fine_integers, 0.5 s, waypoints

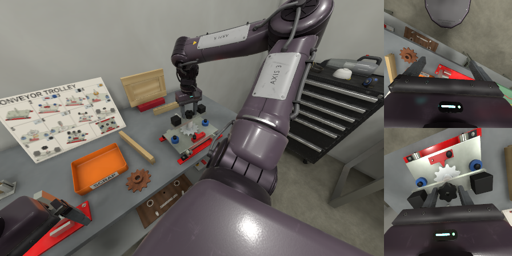R 341 -522 162, -1 0 -100, 58 81 0, 51. L 319 29 223, 0 0 -100, 0 100 0, 110. Camera 92 -77 538, 34 -65 -68, -89 -46 0
34060,-52202,16240,-9626,-29860,48,5091,31919,2880,22268,1,-31392,-27,11000

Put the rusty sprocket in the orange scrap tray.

34147,-52212,16233,-10118,-29701,55,5971,31915,2883,22278,-1,-31405,-11,11000
